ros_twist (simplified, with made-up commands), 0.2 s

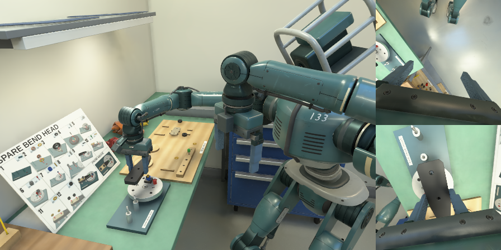R 536 -327 121, 0 0 -100, 68 -73 -1, 48. L 415 46 328, 0 0 -100, 0 100 0, 110. Base. Camera 779 442 662, -46 -78 -43, -85 53 -4

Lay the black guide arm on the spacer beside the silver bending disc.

right_twist: {linear: {x: 0.130, y: 0.187, z: 0.008}, angular: {x: 0.00, y: 0.00, z: 0.00}}
right_gripper: {position: 0.038}
left_twist: {linear: {x: 0.000, y: 0.000, z: 0.000}, angular: {x: 0.00, y: 0.00, z: 0.00}}
left_gripper: {position: 0.110}
cmd_vel: {linear: {x: 0.000, y: 0.000}, angular: {z: 0.00}}
